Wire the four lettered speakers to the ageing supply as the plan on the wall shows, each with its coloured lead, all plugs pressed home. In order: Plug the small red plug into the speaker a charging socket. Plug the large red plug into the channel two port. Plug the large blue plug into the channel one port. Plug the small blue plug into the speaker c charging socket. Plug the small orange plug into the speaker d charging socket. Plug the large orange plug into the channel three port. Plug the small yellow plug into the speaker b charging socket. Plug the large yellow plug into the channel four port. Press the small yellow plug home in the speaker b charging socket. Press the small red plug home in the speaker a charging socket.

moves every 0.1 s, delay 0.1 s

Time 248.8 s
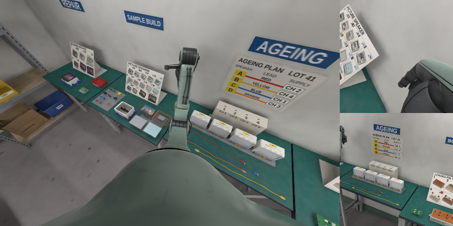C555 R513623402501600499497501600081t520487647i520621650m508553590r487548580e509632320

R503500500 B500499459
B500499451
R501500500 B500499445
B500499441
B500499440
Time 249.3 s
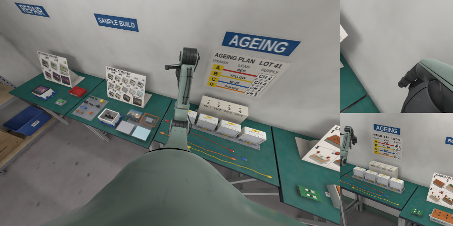C555 R513623402501600499497501600081t520487647i520621650m508553590r487548580e507632320

R501500500 B500499440
B499499442
B499499446
B500499452
B500499461
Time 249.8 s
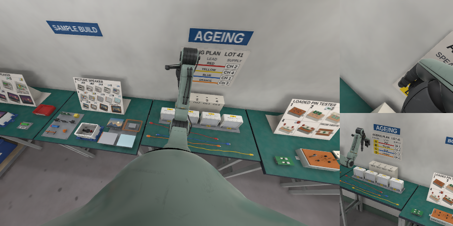C555 R513623402500600499497501600081t520487647i520621650m508553590r487548580e508632320

R498500501 B499499471
B499499481
hold
R498500499
hold
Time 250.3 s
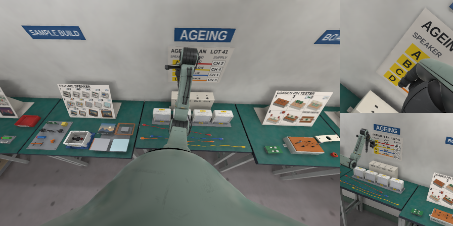C555 R513623403500600499497501600081t520487647i520621650m508553590r487548580e509632320

hold
hold
hold
R500498500 B500500500
R500492500e500492500
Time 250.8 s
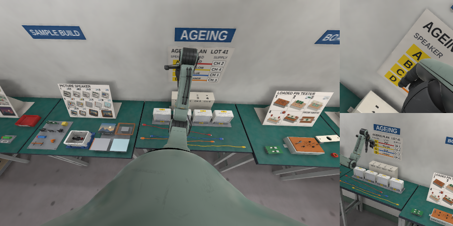C555 R513623402501600499497501600081t520487647i520621650m508553590r487548580e509633320

R500486500e500485499
R500484500e500484499
R500489499e500489499
hold
hold
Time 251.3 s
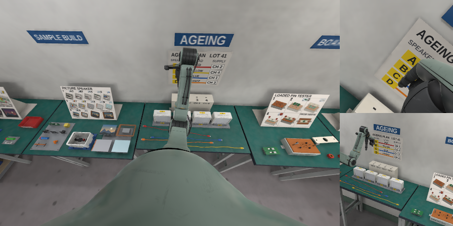C555 R513623402501600499497501600081t520487647i520621650m508553590r487548580e509633320

hold
hold
hold
R505509494500508502500t500503501i500498500
R511519487501517503500t500506501i500495500
R515527481502522504500t500509501i500492500
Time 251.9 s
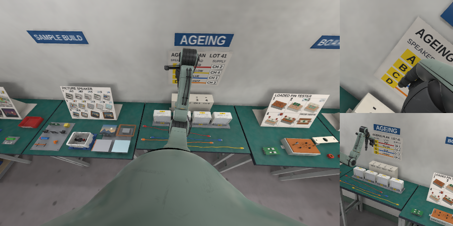C555 R513625401499600499502501600079t520487648i520619650m508553590r487548580e509634318

R518531478502526504500t500510500i500495498
R521535475502530505500t500510500i500497498
R522537475503531505500t500510500i500496499
R521538475503532504500t500511500i500493500
R519538474504533503500t500510497i500490496
